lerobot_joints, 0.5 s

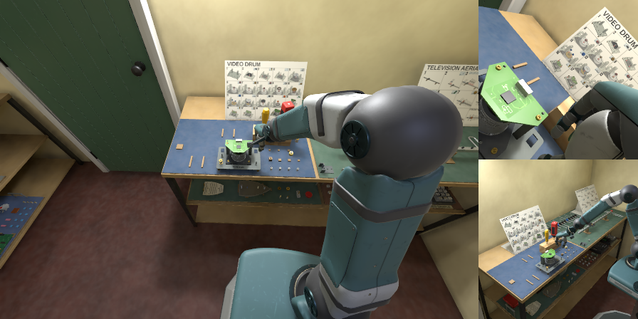R joints -21 17 121 2 0, 541 197 138, 3 2 -100, 94 35 4, 13, tips 15 27 124, 15 67 125, 7 43 74. Torso joints 571. Base. Head 10 53. Camera 13 186 729, 59 11 -80, 18 -98 0
{"j1.pos": -20.6, "j2.pos": 17.1, "j3.pos": 121.5, "j4.pos": 2.3, "j5.pos": 0.4, "grip.pos": 13, "thumb_x.pos": 14.8, "thumb_y.pos": 27.2, "thumb_z.pos": 123.9, "index_x.pos": 15.5, "index_y.pos": 67.0, "index_z.pos": 125.4, "middle_x.pos": 6.5, "middle_y.pos": 43.2, "middle_z.pos": 74.1, "t1.pos": 571.4, "forward.pos": 0.0, "left.pos": 0.0, "turn_left.pos": 0.0, "pan.pos": 10.1, "tilt.pos": 52.9}

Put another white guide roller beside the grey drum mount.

{"j1.pos": -7.8, "j2.pos": 24.0, "j3.pos": 113.5, "j4.pos": 3.7, "j5.pos": -0.1, "grip.pos": 13, "thumb_x.pos": 15.2, "thumb_y.pos": 27.8, "thumb_z.pos": 123.9, "index_x.pos": 15.4, "index_y.pos": 66.8, "index_z.pos": 125.4, "middle_x.pos": 6.5, "middle_y.pos": 43.3, "middle_z.pos": 73.5, "t1.pos": 571.4, "forward.pos": 0.0, "left.pos": 0.0, "turn_left.pos": 0.0, "pan.pos": 10.0, "tilt.pos": 52.9}
